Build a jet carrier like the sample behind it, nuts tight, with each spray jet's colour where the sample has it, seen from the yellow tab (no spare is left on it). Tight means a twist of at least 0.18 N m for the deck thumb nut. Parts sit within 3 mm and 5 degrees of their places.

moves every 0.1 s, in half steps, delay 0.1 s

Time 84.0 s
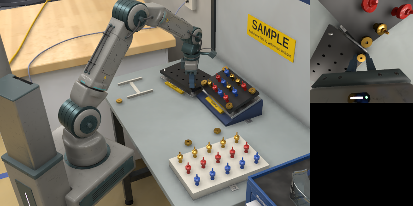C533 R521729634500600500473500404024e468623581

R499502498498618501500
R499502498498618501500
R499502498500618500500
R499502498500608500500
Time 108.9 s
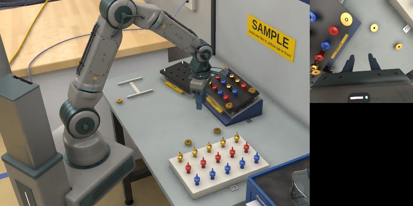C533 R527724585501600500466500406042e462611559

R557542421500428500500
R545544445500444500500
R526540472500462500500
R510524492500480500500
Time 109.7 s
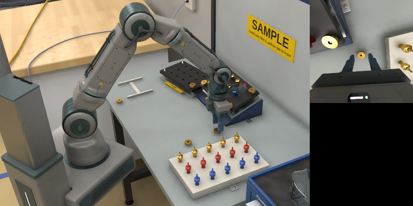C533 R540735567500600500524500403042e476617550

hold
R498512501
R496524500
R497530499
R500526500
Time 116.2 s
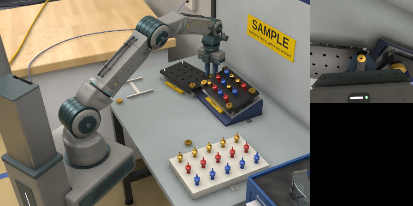C533 R542729650500600500567500426025e484644589

R497502503500618500500
R497502503500618500500
R497502503500618500500
R497502503500620500500
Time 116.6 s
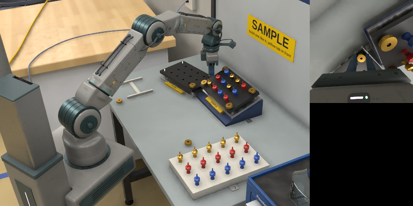C533 R542729650500600500487500401025e481643593

R497502503500620500500
R498502505500618500500
R496502506501618502500
R496502506501620502500
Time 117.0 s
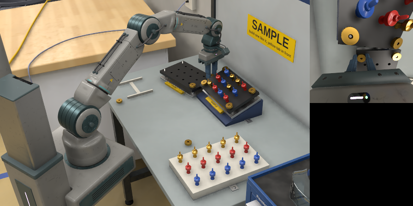C533 R542729650500600500417500445025e477644597

R496502506500620500500
R496502506500618500500
R496502506501610502500
R496502506501572502500
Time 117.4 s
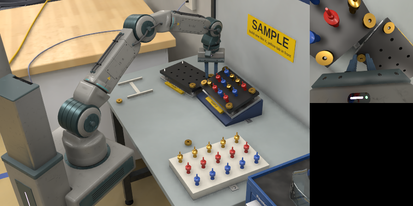C533 R542729650500600500404500527025e473644601

hold
hold
hold
R500500500500500500500
hold
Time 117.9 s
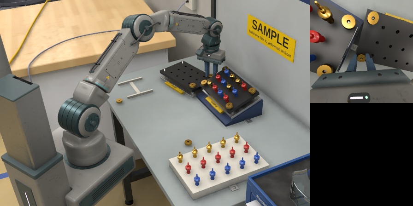C533 R542729650500600500417500556025e472645603

hold
hold
R498500505500450500510
R498502505501400502507
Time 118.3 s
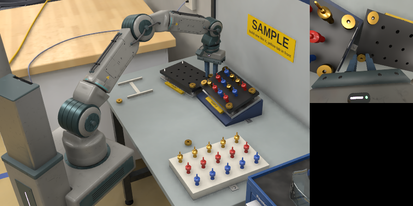C533 R542729650500600500418500557025e472645603

R498502505501378502500
R496502506503376501500
R498502505503376501500
R501498497502378499500
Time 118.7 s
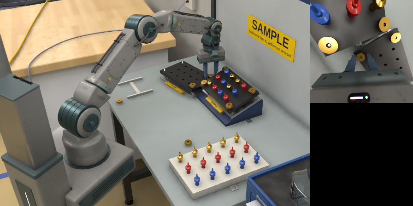C533 R542730651500600500404500472032e475644600

R501498497500378500500
R500498500500378500500
R502500499500378500500
R502500499500378500500
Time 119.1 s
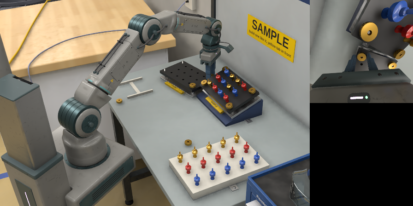C533 R542729651500600500460500408032e478644596

R500500500500378500500
R500500500501378502500
R501500497501378502500
R501500497500378500500e522502474
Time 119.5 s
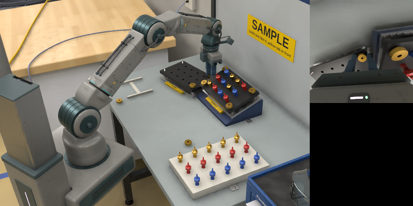C533 R542729651500600500546500411032e482644592

R500500500500380500500
R500498500500380500500
R500500500501378502500
R499500498501378502500
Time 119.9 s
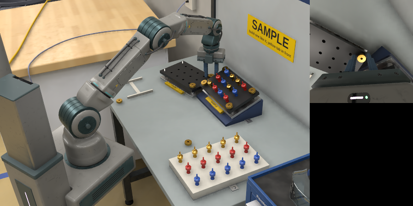C533 R542729651500600500597499478032e486645587

R501502497500378500500
R500500500500378500500
R500500500500378500500
R500500500501378502500
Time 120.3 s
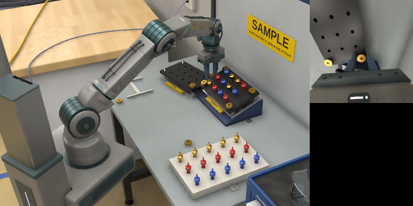C533 R542729651500600500579500561032e490646584

R499500498501380502500
R500500500500380500500
R500500500502378499500e520514481
R500500500501394502468
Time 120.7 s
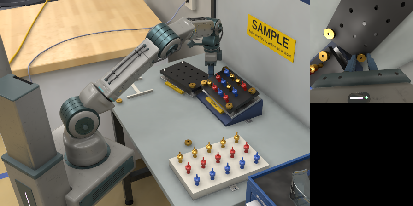C533 R542729651500600500504500600032e493648580

R501500497500476500500
R502500499500564500500
R502500499500612500500
R502500499499622498500
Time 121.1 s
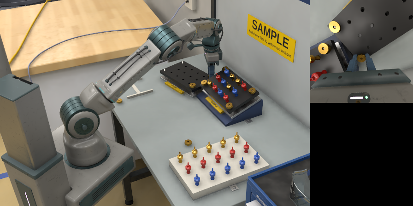C533 R542729650500600500504500600024e494649579

R502498499499624498500
R502498499499624498500
R502498499499622498500
R502498499499622498500e486492514
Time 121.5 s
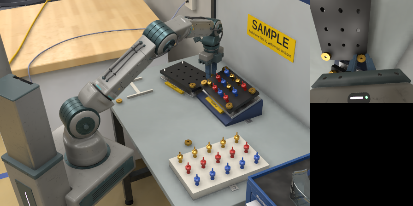C533 R542729650500600500573500569024e490646583

R500498500500622500500
R499498498500622500500
R499498498497622499500
R499498498498622501500
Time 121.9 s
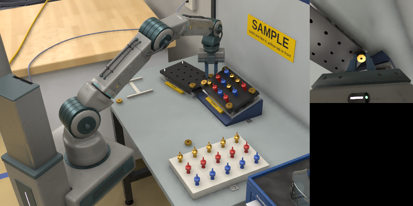C533 R542729650500600500599500488024e487645586

R499498498498622501500
R499498498500622500500
R499498498500622500500
R499498498498620501500
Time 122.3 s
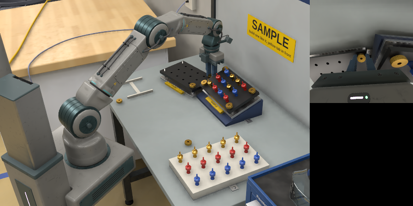C533 R542729650500600500545500410024e483644590

R499498498498620501500
R499498498498622501500
R499498498497622499500
R499498498497622499500
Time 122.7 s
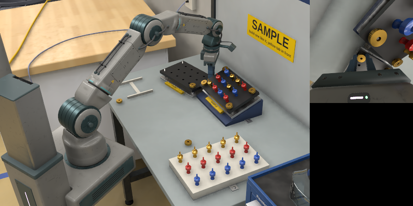C533 R542729650499600500460500408024e480643594

R500500500498622501500
R500500500498622501500
R500500500498622501500
R500500500500622500500
